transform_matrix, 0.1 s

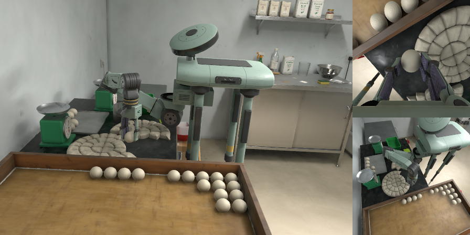R 403 304 145, 0 1 -100, 89 -46 0, 44. Base. Camera 216 1521 717, -1 -93 -36, -100 -1 6
matrix: 0.459 0.888 0.000 0.403 0.888 -0.459 0.007 0.304 0.007 -0.003 -1.000 0.145; gripper: 0.044
base: 0.000 0.000 0.000

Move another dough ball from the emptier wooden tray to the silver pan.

matrix: 0.666 0.746 -0.003 0.448 0.746 -0.666 0.000 0.249 -0.002 -0.002 -1.000 0.146
